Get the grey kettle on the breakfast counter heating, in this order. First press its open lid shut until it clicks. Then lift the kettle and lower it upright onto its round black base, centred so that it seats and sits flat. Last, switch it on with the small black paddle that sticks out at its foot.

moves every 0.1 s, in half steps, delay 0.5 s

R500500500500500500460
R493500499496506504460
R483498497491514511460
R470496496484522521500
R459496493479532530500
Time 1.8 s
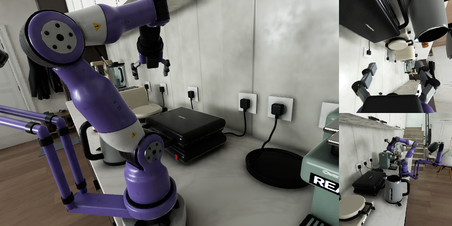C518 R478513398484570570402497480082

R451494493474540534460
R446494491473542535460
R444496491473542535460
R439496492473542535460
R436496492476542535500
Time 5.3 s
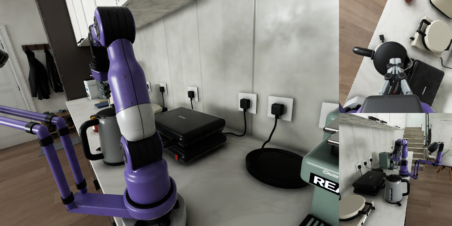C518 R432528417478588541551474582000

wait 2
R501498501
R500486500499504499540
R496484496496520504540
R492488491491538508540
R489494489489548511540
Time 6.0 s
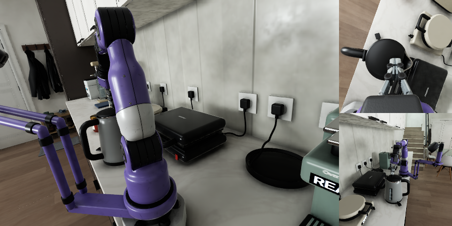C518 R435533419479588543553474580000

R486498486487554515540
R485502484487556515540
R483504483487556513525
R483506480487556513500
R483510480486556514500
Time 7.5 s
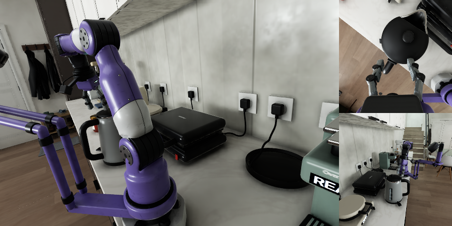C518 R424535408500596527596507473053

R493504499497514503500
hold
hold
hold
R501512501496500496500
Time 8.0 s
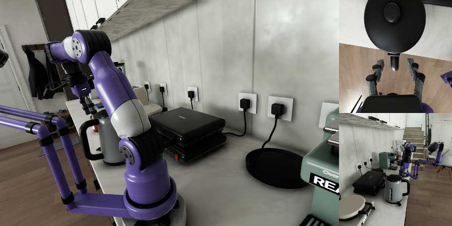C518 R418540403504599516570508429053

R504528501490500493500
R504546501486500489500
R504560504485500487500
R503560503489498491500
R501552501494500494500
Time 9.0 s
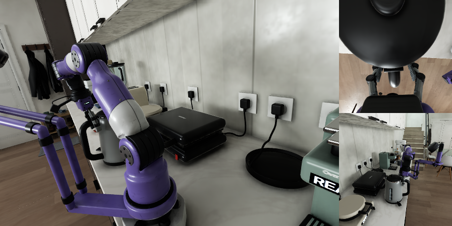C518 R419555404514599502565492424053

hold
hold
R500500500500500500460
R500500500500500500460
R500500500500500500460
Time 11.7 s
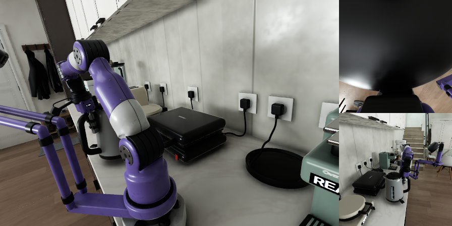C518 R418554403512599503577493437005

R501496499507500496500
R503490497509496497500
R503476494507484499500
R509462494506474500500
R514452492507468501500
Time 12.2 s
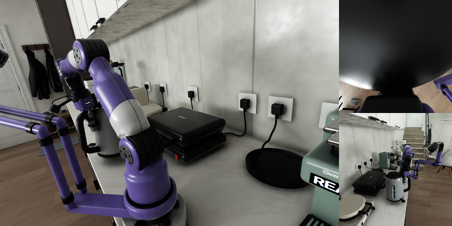C518 R418553403511599503579493439005

R524442485510466501500
R536436476508468500500
R553440474507472499500
R570452474509478497500
R585464478509488494500
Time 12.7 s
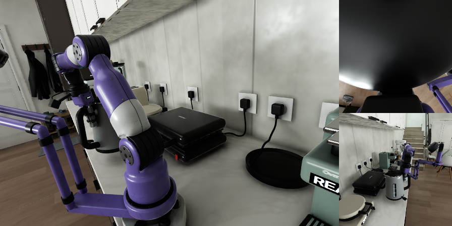C518 R419547402509599507587496452005

R593476484507496493500
R596486487507502493500
R598488491507508493500
R598488491506510494500
R599492490507512496500
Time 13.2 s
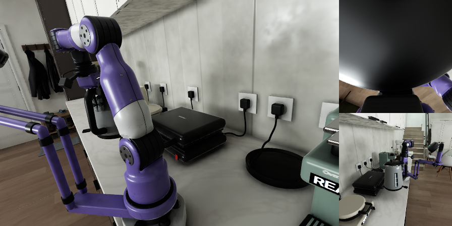C518 R433532396505599513597498477005

R598494488507516496500
R598494485507518496500
R596494481506520497500
R595494477504522496500
R595494474506522494500
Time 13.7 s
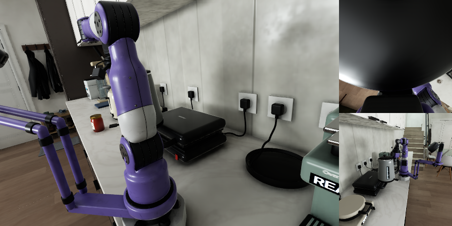C518 R460529392508599513596495473005

R594494470507524496500
R591494464506526497500
R589494460504528496500
R589494457504528493500
R588494453504528493500
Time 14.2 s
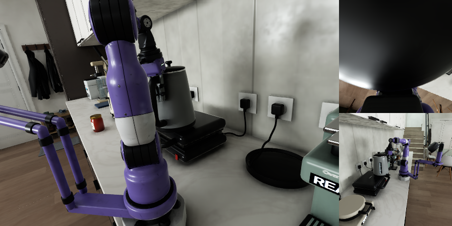C518 R484529387510599510591495458005

R585494450506530494500
R584498448506530494500
R582502450503530494500
R580508450503532494500
R575514454504532493500
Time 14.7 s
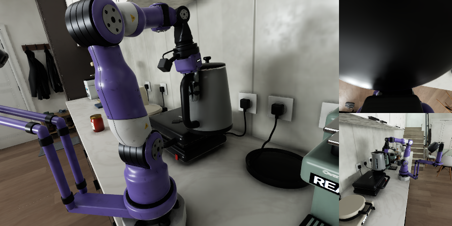C518 R512529375512599507576495435005

R572518460504530493500
R568526467503528494500
R562534478503526494500
R555538488503518494500
R547540496
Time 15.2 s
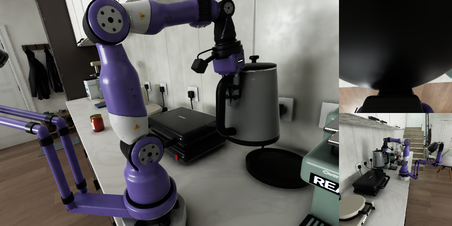C518 R534532361513599503554496416005

R537540500
R528540503501502493500
R520534503
R513526504
R507514504
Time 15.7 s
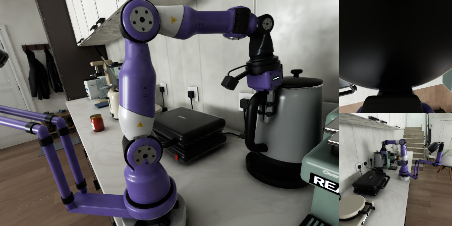C518 R551543355513599501535496406005

R503500503503500494500
hold
hold
hold
R503492500501500493500
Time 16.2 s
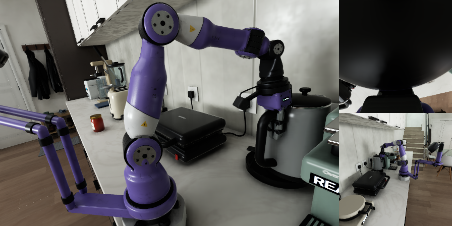C518 R557555355514599500534495406005

hold
hold
R501490501
R501490501501500493500
hold
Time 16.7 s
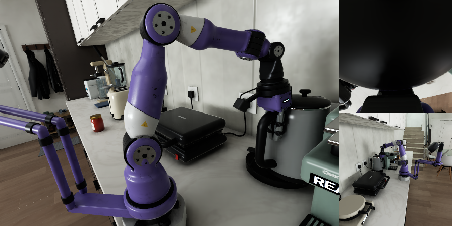C518 R557555355514599500534496406005

hold
R500494506501496496500
R496496513501492496500
R491494514501484496500
R490492513500480494500
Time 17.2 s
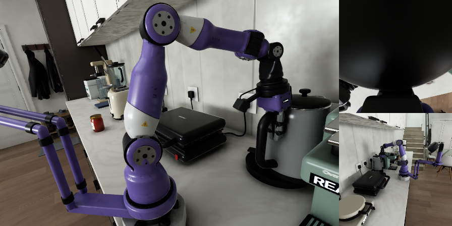C518 R557555355515599500534495406005

R490492513501478496500
R491490511503478497500
R494490508503480497500
R494492506503484497500
R497492503504490496500
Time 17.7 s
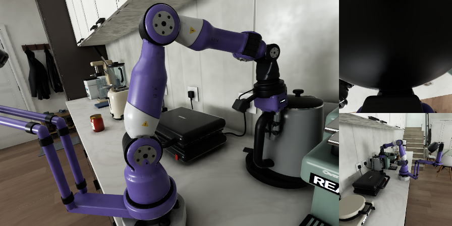C518 R556556358514599501543494410005

R499492501
R499492501503498497500
hold
hold
R491492503504498499500
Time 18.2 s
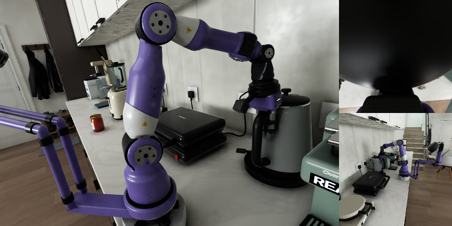C518 R554556360514599502557494418005

R483494506506498500500
R483498508507498501500
R487502507
R491506503
R496506501503500497500
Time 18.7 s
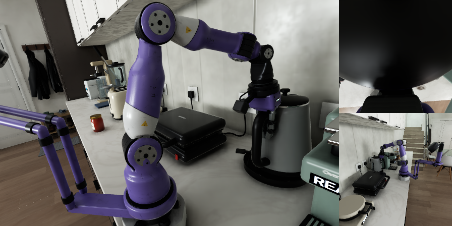C518 R554556360515599502558493419005

R500504500
hold
R501500499
hold
hold
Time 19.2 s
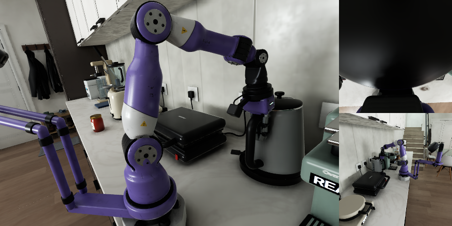C518 R550558362514599505559496419005

R500500500500500503500
R501498501501500504500
R500498503501502507500
R500498503
R500500503501500504500
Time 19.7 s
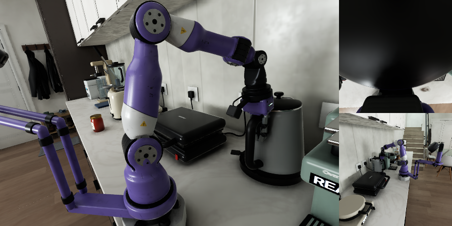C518 R550558362514599505558496419005

hold
hold
R501500499500496503500
R504502496500490503500
R506502494503486503500
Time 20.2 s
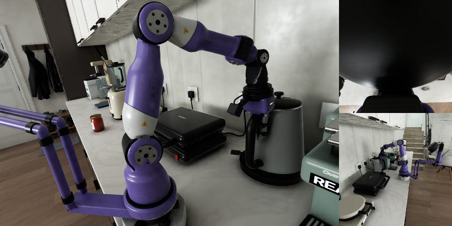C518 R550558362512599505558497419005

R504502493503486503500
R506502494500486503500
R504502496500488503500
R503502497500492503500
hold
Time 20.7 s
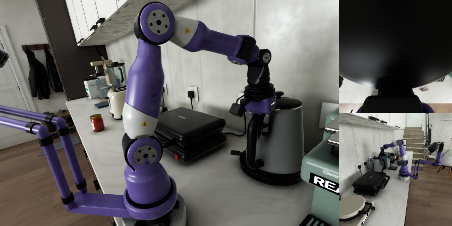C518 R550558362511599506561498421005

hold
R500510500496498507540
R500510500496498507540
R500506500499500504540
R500506500500500503540
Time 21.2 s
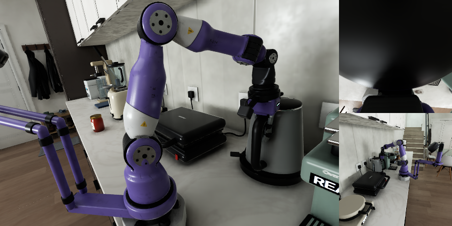C518 R552558361509599508569500427005

R500506500500500503540
R500502500500500503539
hold
R500500500500500500500
hold
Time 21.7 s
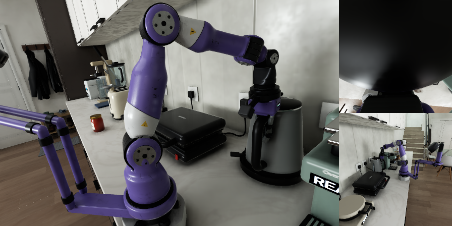C518 R552559361507599507569500428005

hold
R499498499
R496486499499500499500
R496470499497500497500
R494450497496500496500
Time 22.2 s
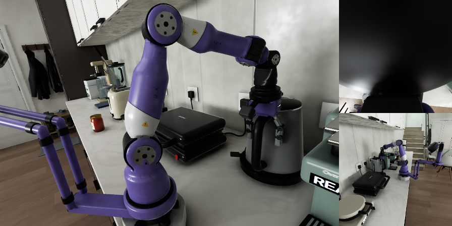C518 R552559361506600507569501428058

R493434496496500496500
R494430497497500491500
R493434504502500484460
R481446521506500483460
R471460537509500483460
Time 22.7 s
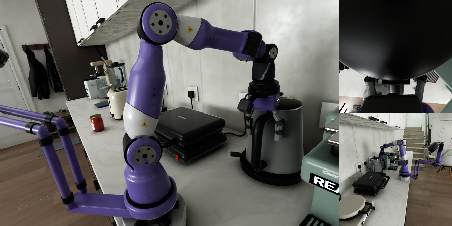C518 R551554360508600506569499428058

R467488544513500485500
R467520546513500487460
R473554546513500490471
R480580545514498489500
R486592539514498492500
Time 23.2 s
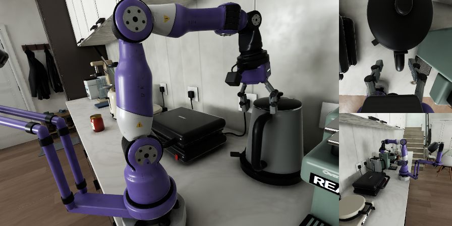C518 R547537363520598507568491427056

R487594532514500492500
R488594525514500492500
R490588521514500492500
R494566514511500492500
R496542507509500494500
